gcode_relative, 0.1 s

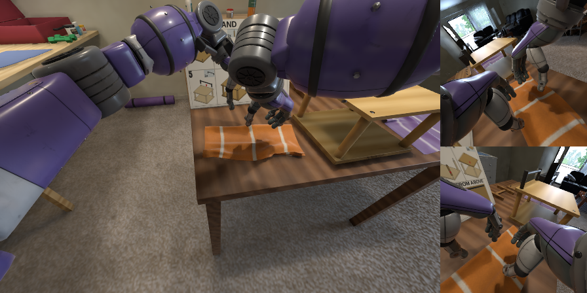R 589 34 94, 20 25 -95, 65 -76 -6, 49, tips 15 15 124, 21 79 125, 4 79 125, -13 80 122. L 638 90 98, -16 -8 -98, -20 98 -4, 50, tips 15 -14 125, 21 -79 126, 4 -79 125, -13 -80 122. Base. Head 18 45. Camera 219 25 348, 67 22 -71, 31 -95 0

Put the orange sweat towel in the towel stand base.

T1 G91 G1 X-5.4 Y-1.1 Z-2.6 A-2.0 B0.4 C-1.7 S49.6
T2 G91 G1 X0.3 Y-6.8 Z-3.5 A0.0 B0.0 C-0.8 S50.3
